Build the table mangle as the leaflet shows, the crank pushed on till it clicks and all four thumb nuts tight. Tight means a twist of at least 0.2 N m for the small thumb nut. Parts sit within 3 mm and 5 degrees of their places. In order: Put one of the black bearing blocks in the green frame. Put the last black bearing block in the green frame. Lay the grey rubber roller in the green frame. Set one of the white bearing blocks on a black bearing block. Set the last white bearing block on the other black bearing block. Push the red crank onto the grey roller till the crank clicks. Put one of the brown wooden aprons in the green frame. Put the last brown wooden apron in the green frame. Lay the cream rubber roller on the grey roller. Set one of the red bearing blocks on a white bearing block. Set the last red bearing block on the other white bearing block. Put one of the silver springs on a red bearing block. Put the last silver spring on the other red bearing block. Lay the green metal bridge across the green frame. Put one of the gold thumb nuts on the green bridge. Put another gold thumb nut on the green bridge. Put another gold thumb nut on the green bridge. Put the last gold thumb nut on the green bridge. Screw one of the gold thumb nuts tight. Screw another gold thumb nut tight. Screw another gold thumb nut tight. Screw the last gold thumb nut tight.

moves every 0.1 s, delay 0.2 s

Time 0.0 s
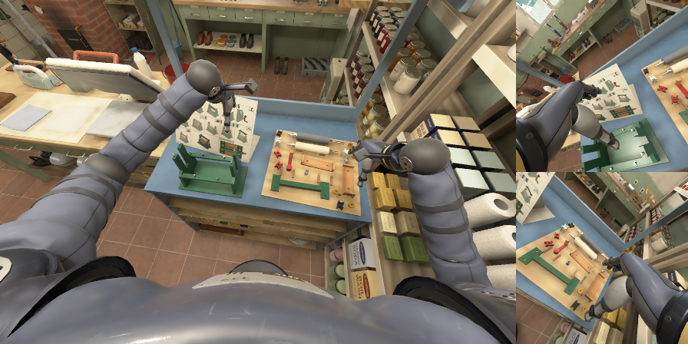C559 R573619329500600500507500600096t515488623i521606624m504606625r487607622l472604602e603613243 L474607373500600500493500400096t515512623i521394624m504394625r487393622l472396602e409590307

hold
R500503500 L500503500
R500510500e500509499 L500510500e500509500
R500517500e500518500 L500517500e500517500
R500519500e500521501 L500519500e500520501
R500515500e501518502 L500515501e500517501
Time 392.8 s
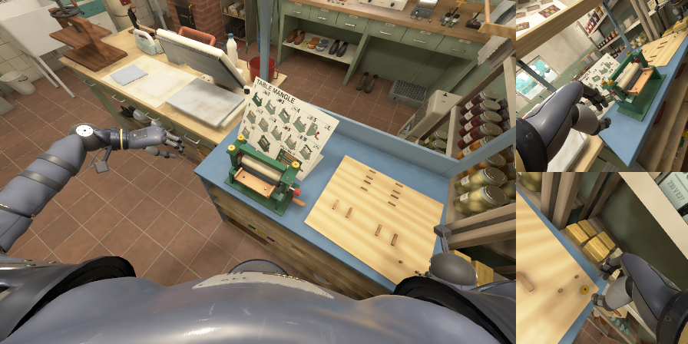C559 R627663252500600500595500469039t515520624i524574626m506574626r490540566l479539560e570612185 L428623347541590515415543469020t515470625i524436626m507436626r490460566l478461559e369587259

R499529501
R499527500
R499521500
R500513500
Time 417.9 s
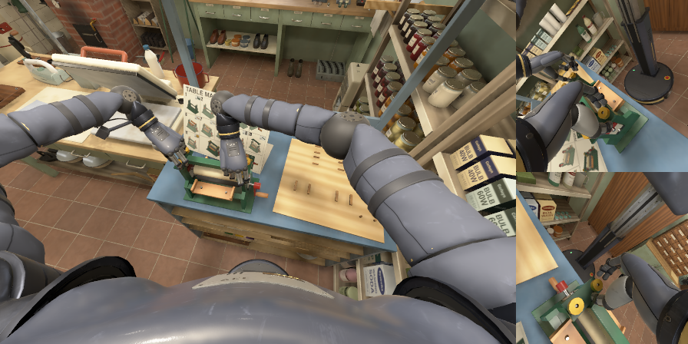C559 R484630329499600500521500402035t516522625i524572626m506572626r491540565l479539559e541569315 L427630342500600500415500553036t515479625i524428626m506428625r490460565l479462558e376558293

R500500501
Rt500502500i500498500m500499500 Lt500498500i500502500m500501500l500499501
Rt500507500i500494500m500494500 Lt500494500i500507500m500505500
hold
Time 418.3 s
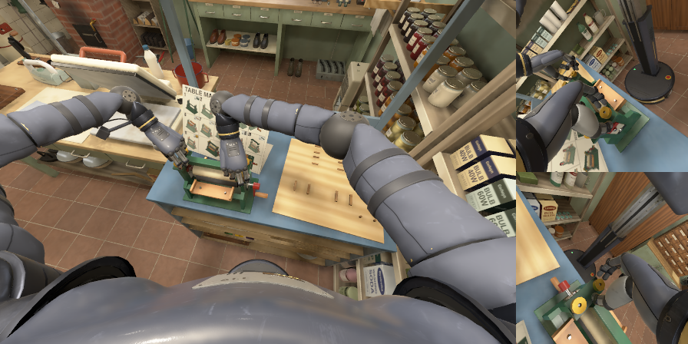C559 R483630329500600501521501402035t515522625i524572626m506572626r491540566l479539560e540569314 L427630342500600500416500554035t515478625i524429626m506428625r490460566l478462559e375558292

Rt500506500i500494500m500494500 Lt500494500i500507500m500505500
Rt500506500i500494500m500494500 L501500500t500495500i500507500m500505500
Rt500505500i500494500m500494500 Lt500495500i500505500m500505500
Rt500501500i500499500m500494500 Lt500495500i500501499m500505500
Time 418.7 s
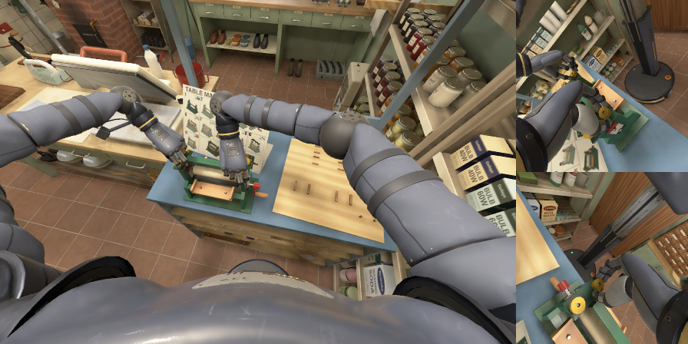C559 R483630329500600501521501402021t515529625i524565626m506565626r491540566l479539560e540569314 L427630342500600500416500554022t515471625i524436626m506434626r490460566l478461559e375558292

Rt501506498i499496499m500498499 Lt500496499i499505499m500502499
Rt501513496i499493498m499496498r499501498l500500498 Lt501490497i499508498m500505498r500499498l501500499
Rt502520494i498490497m499493496r500500497l501500497 Lt501488496i499510498m500506497r500500497l501500497
Rt502519494 Lt501487496i499509497m500507497
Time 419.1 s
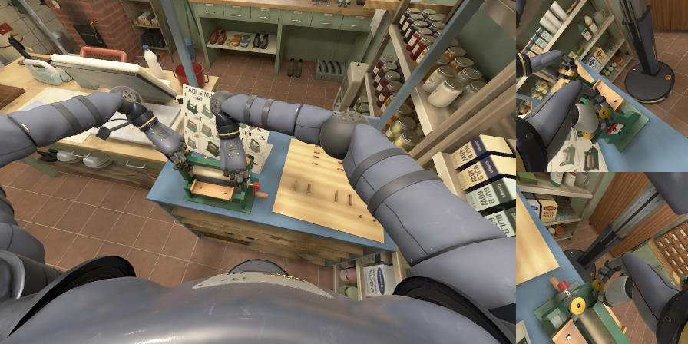C559 R483630329500600501521501402018t515530625i524564626m506563626r490540565l479539559e540569314 L427630342500600500416500554018t515469625i524438626m506435626r490460566l479461559e375558292

R500500500500514500500t502519494i498489496m500491496r500500497l501501497 L499500500500515500500t501486496i498510497m500507497r500500497e508497511
R500500500500536500500r500500497e530506502 L499500500501537500500t501485495i498510496m500508497r500500497l501500498
R500500500500550501500m500492497l500500498 L500500501500550500500t502484494m500509496r500500497l501499498
R501500500500554501500t503519494r500500497l500500498e552509498 L501500500500554501500t503484495r500500497l500499498
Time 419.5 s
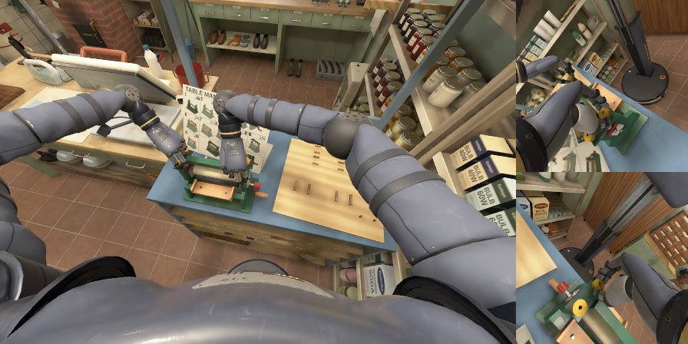C559 R483630329500600501495501400016t514531625i524563626m506562625r490540562l479540555e547570315 L427630342501600501433500574017t514468624i524439626m506435625r490460562l479461556e379558297

R500500500499554501500 L500500500500554501500r500500497l500500498
R500500499500554500500r500501497l500501498 L500499500500554500500m499508497l500500498e522495520
R500500499500552501500e549500490 L500499499500552500500r500499497l500499498
R500500499500548501500 L500499499500548501500
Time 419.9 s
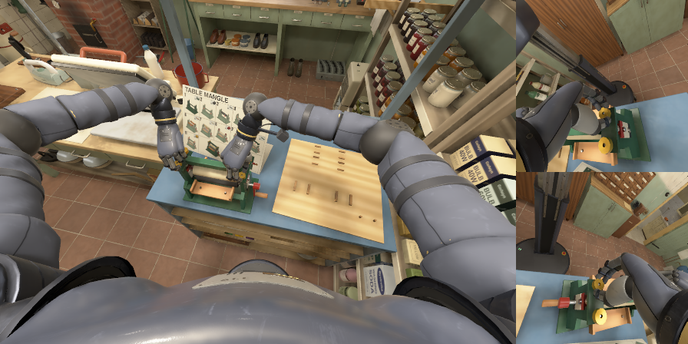C559 R483630329501600501423501436016t514531625i524563625m506562625r490540559l479540553e568573312 L427630342501600501509499600016t515469624i524440625m506436625r490460559l479460553e389557307

R499500498500540501500r499501498l500501498 L499499499500540501500
R499500498500522501500 L499499499500522500500t501482494m500506497r499499499l500499499
L499500498500506500500
Rr500502499
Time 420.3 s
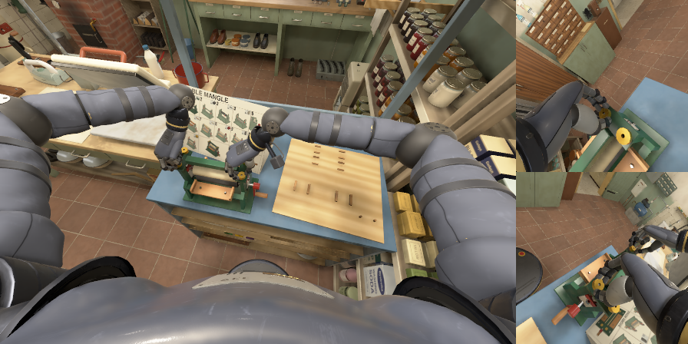C559 R483630329500600501401500485016t514531625i524563625m506562625r490541557l478541552e580572309 L427630342500600500560499580016t516470624i524440625m505437625r490459557l479459552e392555309

R498499499500500500500 Lt500483494m501505498r500498499
hold
hold
R499499499500495500500t503513496i499493498m500495498 L499498499500495500500t500488497i499505499m500504499
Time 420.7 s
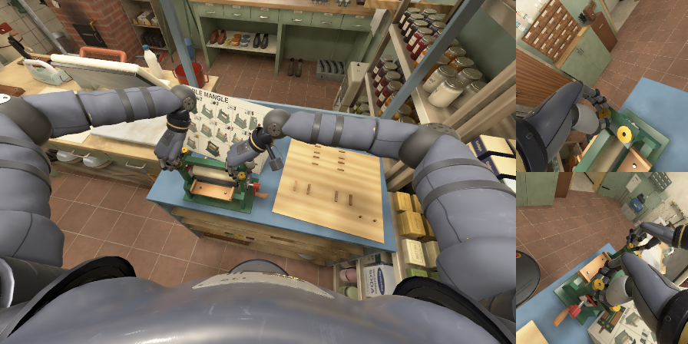C559 R483630329500600500401500488016t514531625i524563625m506561625r490543556l478542551e581572309 L427630342500600500562499579017t516470624i524440625m506437625r490457556l478458551e392555309

R499498499500488500500t501503500i500498500m500499500 L499498499500487500500t500497500i500501500m499501500r500501500
R499499499500473499500t500499500i500501500m500501500 L499498498500473500500t501501500i500499500m499499500
R499499499500460499500t499498500i500502500m500503500 L499498498500460500500t501502500i500497500m500498499e493503494
R499499499500453499500t499497499i500503499m500504499 L499499499500453499500t502503500i500496500m500497500
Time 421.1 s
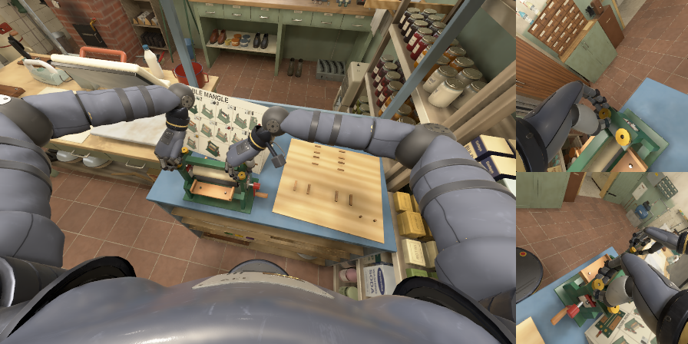C559 R483630329500600501406500467019t515529625i524564626m506562626r490543556l478542551e577573310 L427629342500600500543500590019t515472625i525439626m506436625r490458556l478458551e391556309

R499500499500450500500t499495500i500505500m500506500r500499501l500500501 L499500499500449499500t501504500i500492500m500495500r500500501l500500501
R499500500500449500500t500492500i500507500m500508500r500498504l500499504 L499501500500448499500t500507500i500491500m500493501r500502503l500502504e480502483
R500499500500449499500t501494500l501497504e448489507 L500500500500448500500t499505500m500496500r500501506l500501503
R500500500500448499500t501497500i500503500r500498506l501498505 L500500500500448500500t499502500i499496500m500498500r500501504l501502505
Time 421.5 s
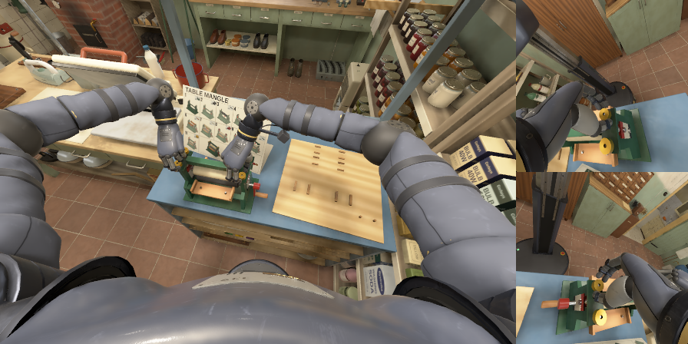C559 R483630329499600500453500412030t514524625i524569626m506569625r490542557l478541552e559573314 L427630342500600500471500596030t516476625i524432625m506431625r490459557l478459552e385558303

R500501500501450499500m500501500r500500504l500500503 L500501499500450499500r500500503l500500503
R501501500501467499500t500501500r500500503l500500503 L500501499500466499500r500500502l500500503
R501500501501487499500r500500502l500500503 L501499499500486499500r500500502l500500502
Rr500500502 Lr500500502
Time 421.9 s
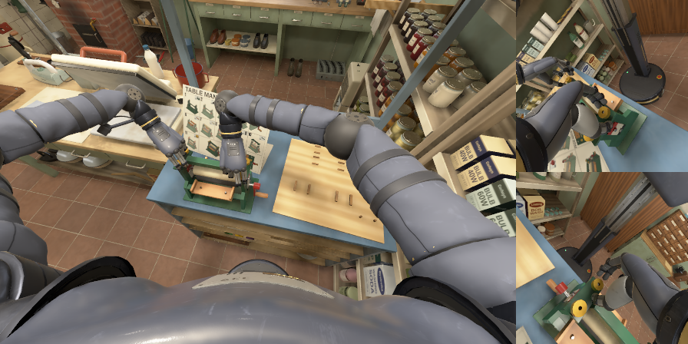C559 R483630329499600500519500402036t516521625i524572626m506572625r490541563l478540557e541569314 L427630342500600500417500556035t515478625i524428625m506429625r490460562l478460557e376558293

Rr500500502 Lr500500502
R501501501500500499500r500500502 Lr500500502l501500501
Lr500500502
Rt500506500i500494500m500495500 Lt500494500i500505500m500505500
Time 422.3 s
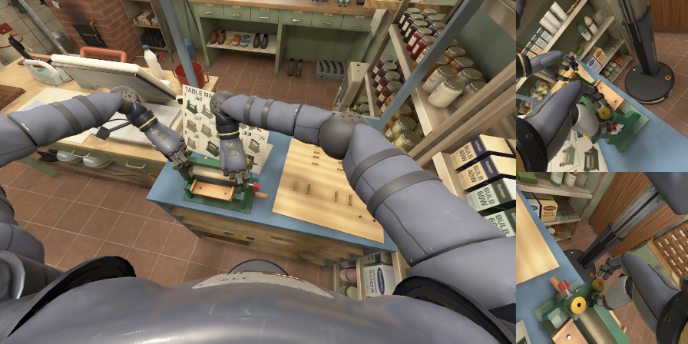C559 R483630329500600500521500402035t515522625i524572626m506572625r490541565l478539559e539569314 L427630342500600500416500554035t515478625i524428625m506429625r490460565l478460558e374558292

Ll500501501
Rt500506500i500494500m500495500 Lt500494500i500505500
Rt500505500i499494500m500495500 Lt500495500i500505500m500505500
Rt500505500i500494500m500495500 Lt500495500i500505500m501500500
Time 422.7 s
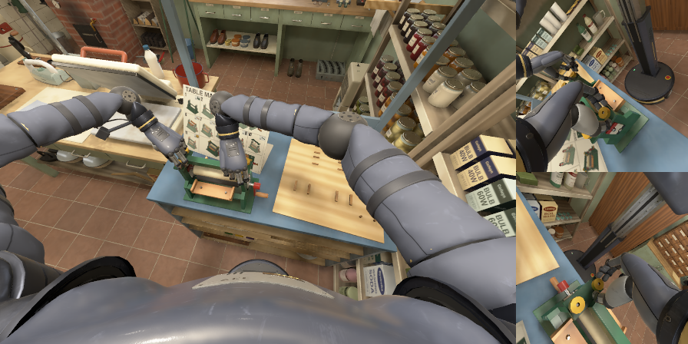C559 R483630329500600500521500402025t515527625i524567626m506567625r490541566l478539559e540569314 L427630342500600500416500554025t515473625i524433625m506433625r490460566l479461560e375558292

Rt500500499i500494500m500495500 Lt500495500i500505500
Ri500499500m500495500 Lt500499500i500506500m500499500
Rt501508498i499495499m500498499 Lt500495498i500503499m500505499
Rt501516496i498493497m500496497r500500497l501500498 Lt501488496i499506498m499508498r500500497l501499498
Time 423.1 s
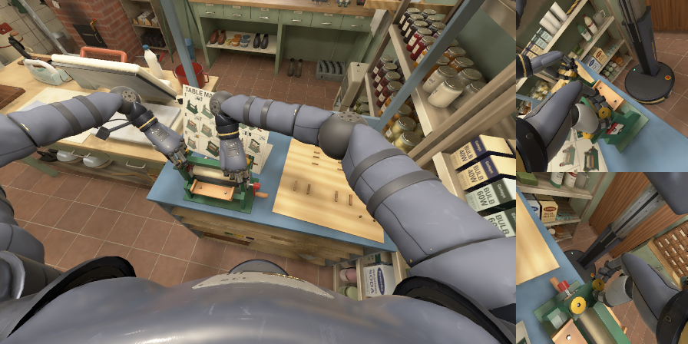C559 R483630329500600500521500402020t515528624i525563626m506563626r490541566l478539559e540569314 L427630342500600500416500554020t515469625i524437626m507433625r490460566l479461560e375558292

Rt502521494i498490496m500493496 Lt502482494i498508497m500510497l501500497
R500500500500509500500l501501497e507498502 L500500500501509500500m499508497r500500497
R500500499500530500500t503518495i498489497r500500497 L500500500501530500500t501487496i499506498m500507498r500500497l501500497e515499519
R501500499500547500500t503516495i498490497m499493497l500500498 L500500501500547500500t501489497m500506498r500500497
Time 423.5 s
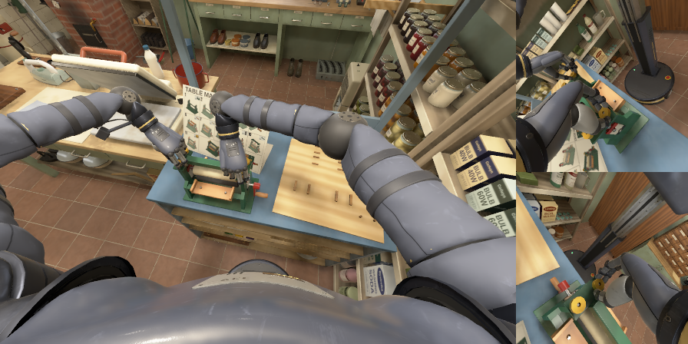C559 R483630329500600500516500401017t514531624i524563626m507563625r490541563l479539557e541568314 L427630342501600500419500559017t515468624i523437626m506435625r490460563l479461557e376558293

R501500500500553501500t502513497i499492498m499496499r500500497l500500498 L501500501500553501500l500500497
R501500500500554501500t503515496i499492497m499495498r500500497l500500498e554508495 L501500500500553501500t501488497m500507498r500500497l500500498e525497525
R500500499501554501500t503516495i499490497m500494498l500501498 L500500499500554501500t500486496i499507498l500500498
R500500499501552501500t503518495m500493497r500501497l500501498 L500500499500553501500t500483494i499508497m500507497r500499497l500499498
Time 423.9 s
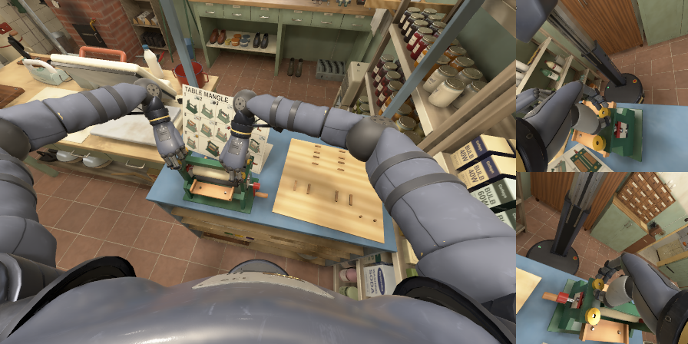C559 R483630329501600500443501418017t514530624i524563626m506563625r490541560l479540554e561572313 L427630342501600501482500598017t516468624i524438625m506435625r490460560l479461554e386558304

R500500499500548501500i498490497l500501498e541498491 L500500499500548501500t500482494m500507497e513493510
R500500498500544501500l500501498 L500500498500543500500i499507498
R499500498500528501500r499501499 L499500498500528500500r499499499l500499499
R499500498500510501500 L499500498500510500500
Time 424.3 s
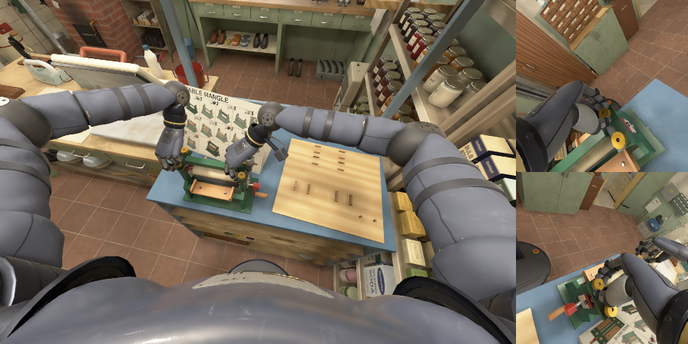C559 R483630329501600501402501478017t514531624i524563626m506562625r490541557l478541552e579571309 L427630342501600500554499584016t516469624i524439625m507436625r491459557l479460552e392555309

R498500498500502500500 L499500498500502500500
Lt500483494r500499499l500499499
hold
Rt504516496i498492498m500495498r500501499 Lt500485495i499506498m499506498
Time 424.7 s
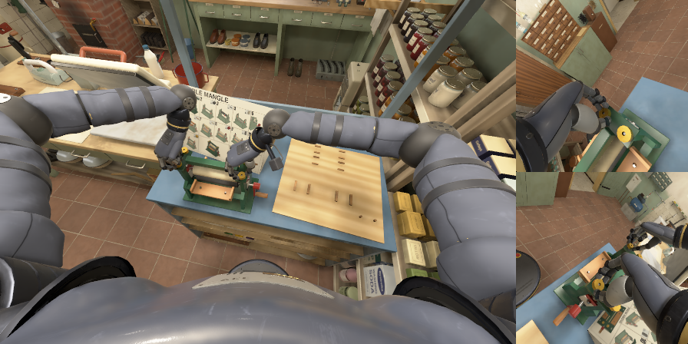C559 R483630329500600500401500488017t514530625i524563626m506562625r490542557l478542551e581571309 L427630342501600500562499578016t516469624i524439625m507436625r490458556l478459551e392555309

R499499499500496500500t502507498i499496499m500498499 L499499498500495500500t500494498i499502499m500503499
R499498499500490500500t500499500i500501500m500501500r500499500 L499498498500489500500t500501500i500499500m500499500r500501501l500501501
R499499499500477499500t500498500i500502500m500502500r500499500 L499499498500476500500t500502500i500498500m500498500
R499499499500462499500t499497500i500503500m500503500 L499499498500462500500t501502500i500496500m500497500e493503494
R499499499500454500500t499496500i500504500m500504500 L499500499500453499500t501503500i500495500m500496500
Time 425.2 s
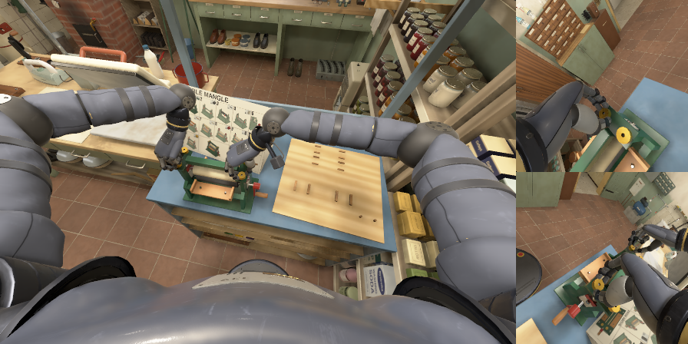C559 R483630329500600500403500476020t514529625i524564626m506563625r490542556l478542551e578572310 L427629342500600500552500585020t516471625i524438625m507435625r490458556l478459551e392556309

R499500500500450500500t500493500i500507500m500508500r500499502l500499503 L499500500500450499500t501507500i500492500m500493500r500501502l501501502
R499500500500449500500m500506500r500499506e450493509 L498500499500449500500t500507499m500496500r500499504l501501504e479503483
R499500500500449499500l501497504 L499500499500448500500t499504500r500501506l501501503
R500500500500449499500t501499499l501499505 L500500499501448499500r500500504
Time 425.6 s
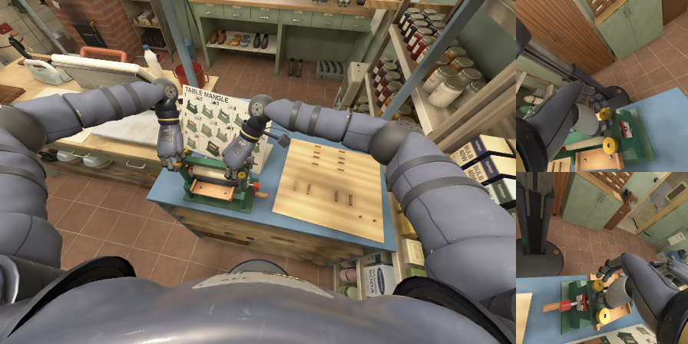C559 R483630329500600501434500425028t513525625i524568626m506567625r490541557l478541552e565573313 L427629342500600500494500600028t516475625i524433625m506431625r490459557l478459552e388558306

R501501500500449499500m500501500r500500502 L500501499501448499500l500501504e472499469
R501501500501462499500r500500502l500500503 L500501499500462499500r500500502
R501500500501483499500t501500500r500500502l500500502 L500500500500483499500r500500502
Rr500500502 Lr500500502
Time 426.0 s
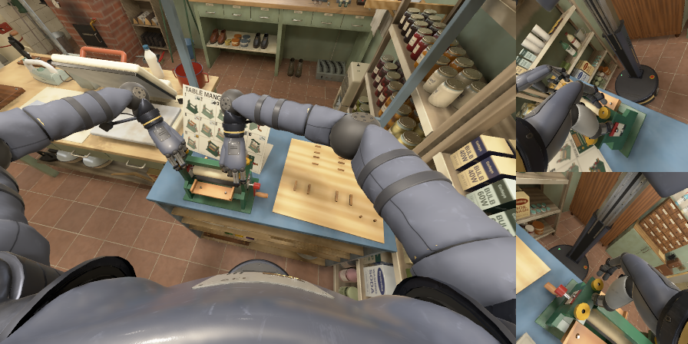C559 R483630329499600500513500401036t515521624i524572626m506572625r490541563l479540558e541569314 L427630342500600500420500561035t515479625i524429625m506429625r490460563l479461557e376558293

Rr500500502 Lr500500502l501500501
hold
hold
Rt499504500i500493499m500496500 L499499499t500494500i500504500m500505500
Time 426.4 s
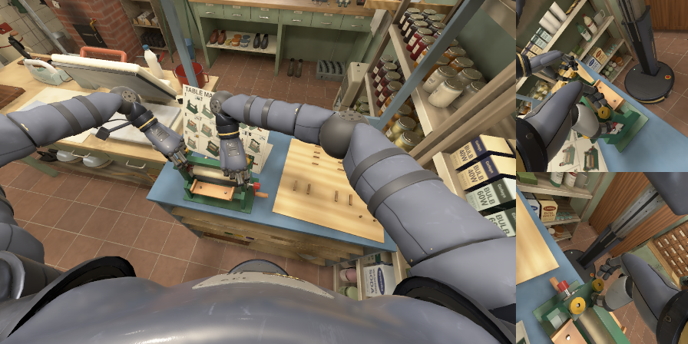C559 R483630329499600500521500402036t516521624i524572626m506572625r490540565l478539559e540568314 L427630342500600500416500554035t515479625i524429625m506429625r490460565l479461559e374558292

hold
Rt500504500m500496500 Lt500494500i500504500m500505500
Rt500503500i500495500m500496500 Lt500495500i500504500m500501500
Rt500503500m500496500 Lt500495500i500504500m500499500
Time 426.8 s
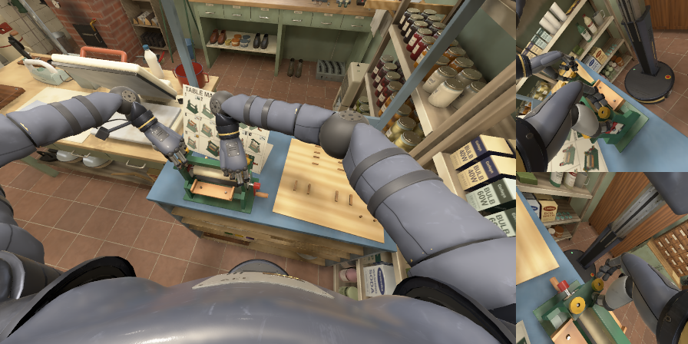C559 R483630329500600500521500402028t515525624i524566625m506569625r490540566l478539559e540568314 L427630342501600500416500554027t515474625i524432625m506432625r490460566l479461560e375558292

Rt500503500i500496500m500496500 Lt499495500i500504500m500499500
Rt500504500i500501500m500496500 Lt499495500i500504500
Rt500504500m500496500 Lt500497500i500499500
Rt500499500m500496500 Lt501495498i499502499m500503499
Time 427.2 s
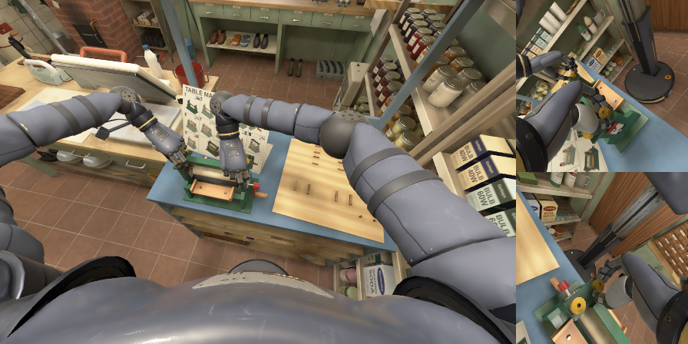C559 R483630329500600500521500402021t515528624i524564626m506564625r490540566l478539559e540568314 L427630342500600500416500554020t515469625i524436625m506432626r490460566l479461560e375558292

Rt500502500i499497500m500499500 Lt501491497i499504499m500505499r500500497l500500498
Rt501508498i499494499m500497498r500500499l501500499 Li499506499m500505498l501500497
Rt501514496i499492498m500494497r500500497l501500497 Lt501490497m500505498
R500500500500505500500t501515496i499492498m500493497 L501500500500505500500t501489497i499506498m499505498r500500497l501499497
R500501500500525500500t501512497i499493498m500494498r500500497e518502503 L501500500500525500500i499506498m499506498
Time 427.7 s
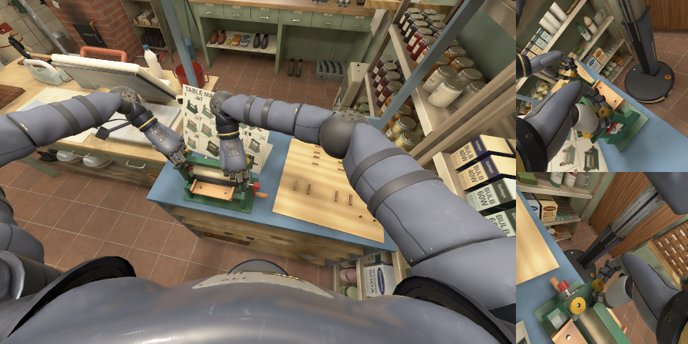C559 R483630329500600500521500402019t515529624i524564626m506562625r490540565l479539559e540568314 L427630342500600500416500554018t515467624i524436625m507433625r490460563l479461557e375558292

R500501500500545500500r500500497l500500498 L501500500500545500500r500500497l500500497
R501500500500553501500t501512497m499495498l500500498 L502500500500552501500r500500497l500500498e527500529
R501500500500554501500t501514496i498492498m499494498r500500497l500501498 L502500500500554501500t501486495i499506498l500500498
R501500499500554500500t502516495i498491497m499493497r500501497l501501498e554506493 L501500499500554501500t500484495i499507498m500505498r500499497l500499498e524495522
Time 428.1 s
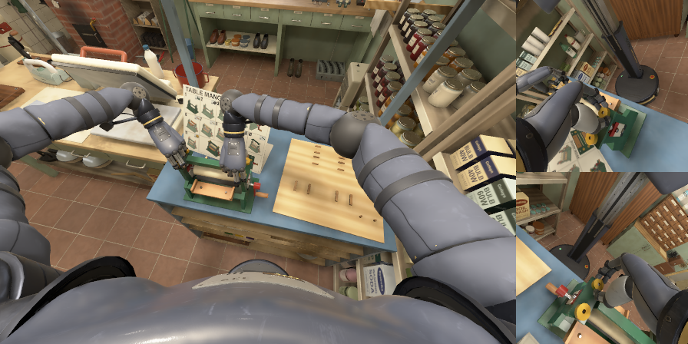C559 R483630329501600501475501403017t515530624i524563625m507562625r490540561l479540556e555571314 L427630342501600501449500586017t516467624i524437625m506434625r491460560l479461554e383559301

R500500499501553500500l500501498 L500500498500553500500t500482494i499508498m500506498
R500500499501549501500t502517495r500501497l500501498 L500499498500549500500
R500500499501545501500m500494498l500500498e535493492 L500499498500545501500t499482494i499507498r499499499l500499499e509492507
R500500499500532501500 L499500497500532501500
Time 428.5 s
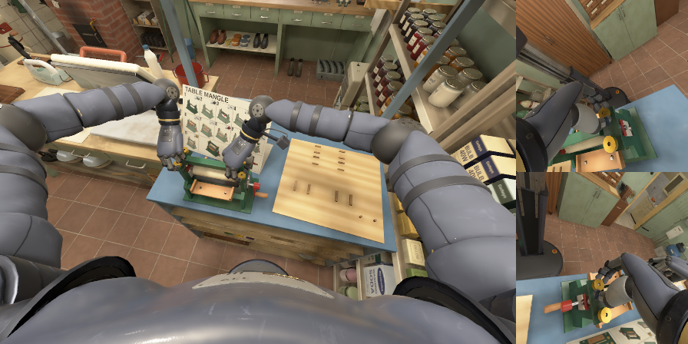C559 R483630329501600501412502452017t515530624i524563625m506561624r490541558l479541553e575572310 L427630342501600501527499596016t516468624i524438625m506435624r491459557l479460552e391557308

R500500499500514501500t502515496i499492498r500501499l500501499 L499500497500514501500
R499500499t503513496i499493498m500495498 Lt499482494r500499499l500499499
Rt503511497r499502499
L499500497500500500500t499483494i499506498m501504498
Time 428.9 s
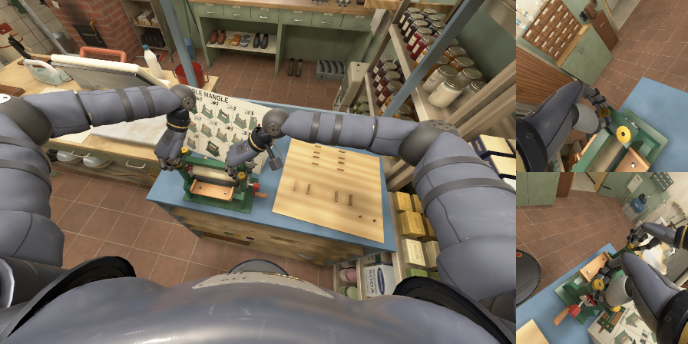C559 R483630329500600501401500488017t514530624i524563625m506561625r490542556l478541551e581570309 L427630342500600501561499579016t516468625i524438625m506435625r490458557l478459551e392555310

R499499498500497500500t501506498i499497499m500498499r500501500 L499499497500497500500t499492498i499503499m500502499
R499499498500492500500t499500500i500501500m500501500r501499500 L499498497500492500500t500501500i500499500m499500500r500501501l500501501
R499499499500480500500t499499500i500502500m500502500 L498498497500480500500t500502500i500498500m499499500
R500499499500465500500t499498500i500503500m500503500r500499500 L499499497500464499500t501502500i500497500m500497500
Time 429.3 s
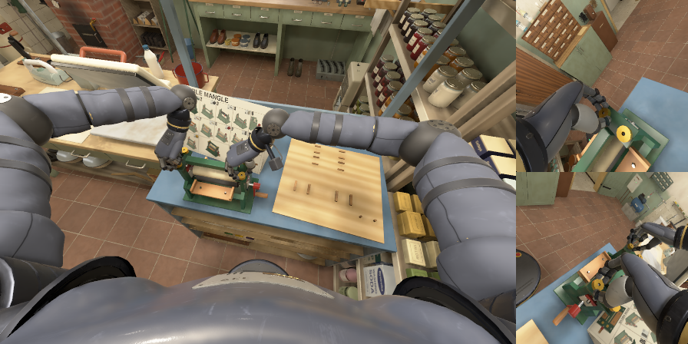C559 R483630329500600501401500484018t515529624i524563625m506561625r490543556l478542551e580571309 L427630342500600501559499581017t516469625i524438625m506435625r490458556l478458551e392555309

R500499499500455499500t500497500i500504500m500504500 L499500499500454499500t501502499i500496500m500496500e491505493
R499499500500451499500t500493500i500507500m500509500r500499502l500499501 L498500500500450500500t500507499i500493500m500492500r500501502l501500502
R499500501500449500500t501495500m500509500r500499506l501497503e452494509 L498500500500449500500t500508499i500494500m501496500l501501504
R499500500500449500500m500506500r500499506l501497504 L499500499500448499500t499506500i500495500r500501506l500501503
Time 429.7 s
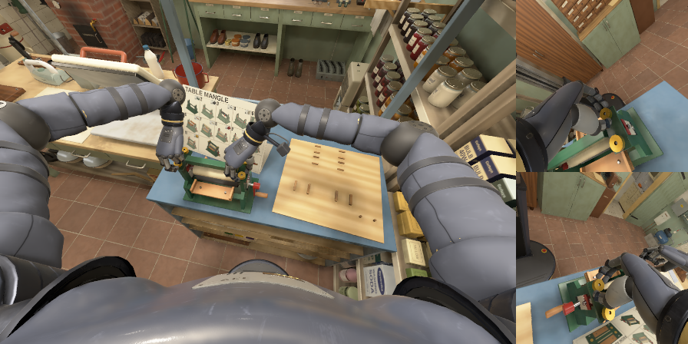C559 R483630329500600501425501434025t514526624i524567625m506565625r490542556l478542551e566572313 L427629342500600501507499600025t516473625i524434625m505432625r490459557l478459552e388557306

R499499500500449499500i500501500m500501500r500499504l501499505 L500500499500448499500t499501500r500500504l501502503e474500474
R500501499500448499500r500500502l500500504 L500501499500448499500r500500503l501502503
R500501500500458499500r500500502l500499503e462490497 L500501499500458499500r500500502
R501501501501479499500l500500502 L500500499500478499500r500500502l500500502
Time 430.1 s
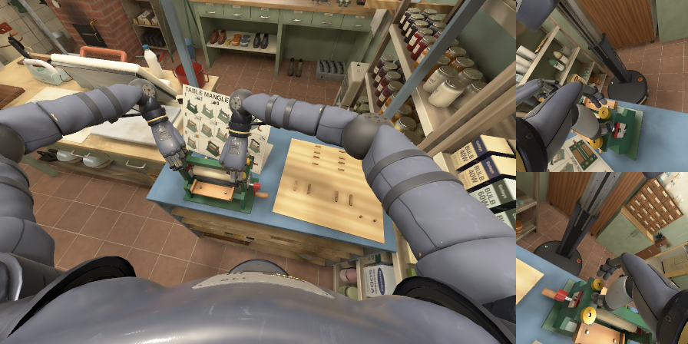C559 R483630329499600500493500400035t515522624i524572626m506572625r491540562l479539556e544569314 L427629342500600500435500576036t515479624i524428625m506428625r490460562l479461556e378558296

R502500501501495499500r499500502l500500502 Lr500500502
R502500501r499500502 Lr500500502
Ll500499501
hold
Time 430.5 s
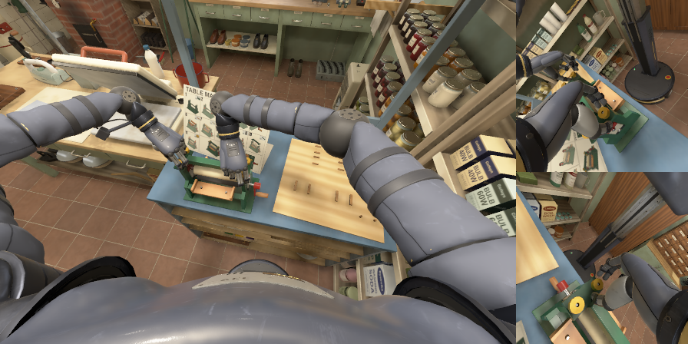C559 R483630329500600500521500402035t516522624i524572626m506572625r490540564l479539559e540568314 L427630342501600500416500554035t515478624i524428625m506428625r490460564l479462558e375558292

Rr500500501
Rt500504500i500494500m500496500 Lt500496500i500504500m500504500l500500501
hold
Rt499504500i500494500m500496500 Lt500496500
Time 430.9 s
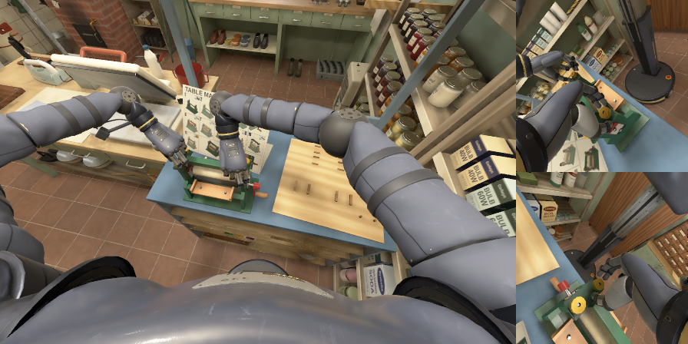C559 R483630329500600500521500402035t516522624i524572626m506572625r490540566l478539560e540567314 L427630342501600500416501554035t515478624i524428625m506428625r490460566l479461559e375558292

Rt499504500i500494500m500496500 Lt500496500i500504500m500504500
Ri500494500m500496500 L500500500
Rt500504500i500499499m500496500 Lt500497500i500504500m500504500
Rt500504500i499500499m500496500 Lt500497500i500504500m500499500
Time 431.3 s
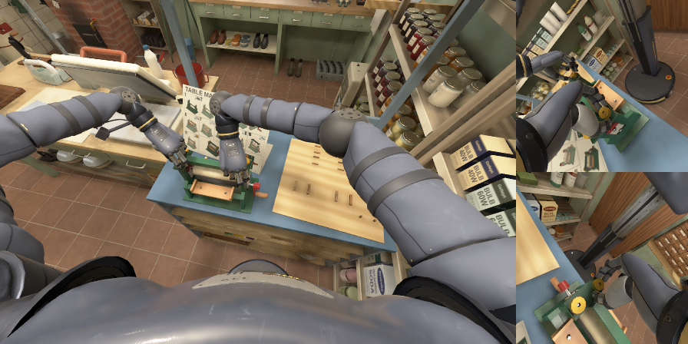C559 R483630329500600500521500402023t515527624i524565626m506566625r490540566l478539560e539567314 L427630342501600500416500554025t515473624i524433625m506433625r490460566l478461560e375558292

Rt500499500m500496500 Lt500497500i500504500
Rm500496500 Lt500496500i500502500
Rt501504499i500498500m500499500 Li500499500
Rt501512497i500495499m500496498r500500498l501500498 Lt500498500i500502500m500501500
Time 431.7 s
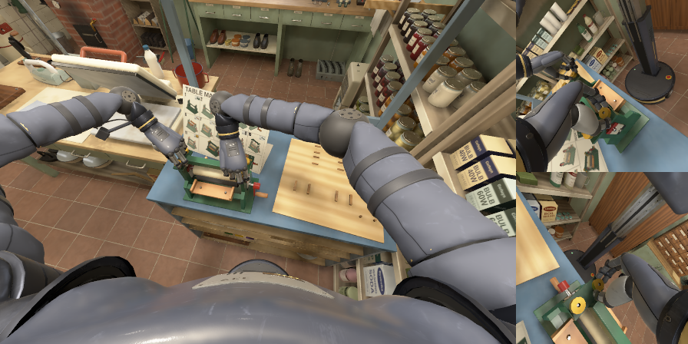C559 R483630329500600500521500402021t515528624i523565625m506562626r490540566l478539560e539567314 L427630342501600500416500554020t515469624i524436626m506432625r490460566l478461560e375558292

Rt502516496i499493498m500495497r500500497 Lt501493498i499506499m500504499r500500499l501500498
Ri499493498m500494497l501500497 Lt501487496i499509498m500507498r500500497
Ri499492498m500493497r500500497 Lt501490497i499507498m500505499l501500497
R500500500500512500500r500500497l501500497 L500500500500512500500t501490497i499508498m500506499r500500497l501500497
R501501500500534500500 L500500500501534500500r500500497
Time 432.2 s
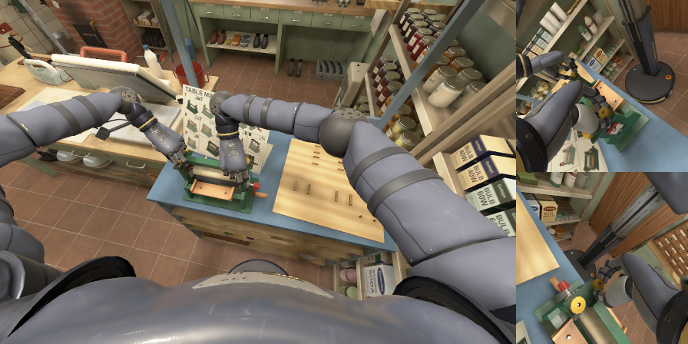C559 R483630329500600500521500402017t515531624i524564625m506562625r490540563l479539557e540567314 L427630342501600500416501554017t515468624i524437626m507434625r490460564l479461558e375558292

R501501500500549501500t502514496r500500497l500500498e546509502 L501501500501550501500m499506498r500500497l500500498e526500530
R502501500500554501500t502515496l500500498 L501500501500554501500r500500497l500500498
R501500500500554501500t502516495i498492498r500501497l500500498 L501500500500554501500t501488496r500500497l500500498
R501501499500554500500l500501498e554504492 L500500499500554501500t501486496m500505498l500499498e523495519
